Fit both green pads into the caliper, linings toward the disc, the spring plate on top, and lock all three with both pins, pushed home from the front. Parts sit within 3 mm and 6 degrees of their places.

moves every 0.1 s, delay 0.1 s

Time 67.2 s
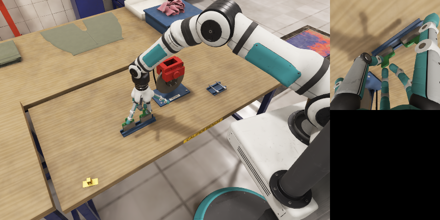C548 R473702435500600500444500583021t500482646i610465632m511515647r489515647l387463629e537571392

Rt500504501m497496500r503496500
Rt500505500m497496500r503496500
Rt500506500m497495500r503495500
Rt500506500m497495500r503495500
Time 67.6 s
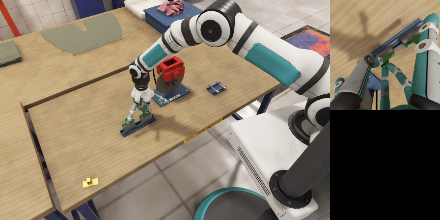C548 R473702435500600500444500583010t500487647i610465632m508511647r492511647l387463629e537571392

Rt500506500m496494501r504494501
Rt500502499m495495501r505495501
Rt500510493i502499498m493491492r507491492l503501503
Rt500519486i499500501m488485485r512485485l506502505
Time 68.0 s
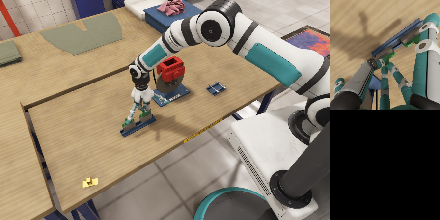C548 R473702435500600500444500583004t500491648i610464632m507508651r493508651l387463629e537571392

Rt500525481i496501504m485482480r515482480l506502505
Rt500523483i494502505m486482483r514482483l506502505
Rt500523484i494502505m486481483r514480483l506502505
Ri495502504l506502505
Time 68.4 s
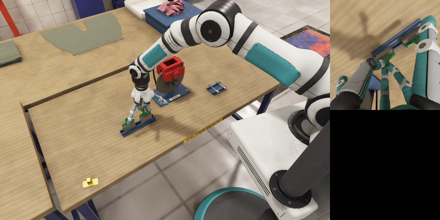C548 R473702435500600500444500583001t500493645i606466635m506507647r494507647l393465634e537572392

Ri496501503l506502504
Rl506502504
Rm486480484l507502504
R501497499l507502504
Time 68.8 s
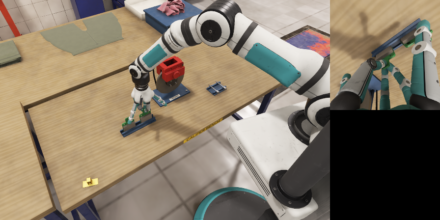C548 R473702435500600500444500583001t500493646i601467639m506508647r494507647l401468640e537572392

hold
Rl505502502
hold
Rl503501501
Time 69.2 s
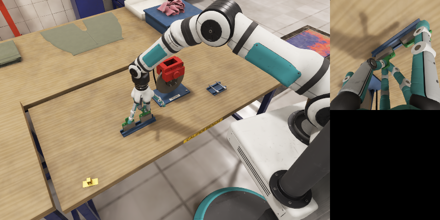C548 R473702434500600500444500583001t500493646i600467640m506508648r494508647l409470644e537571392

hold
R501495500
R501491500
R501485500
R501481499
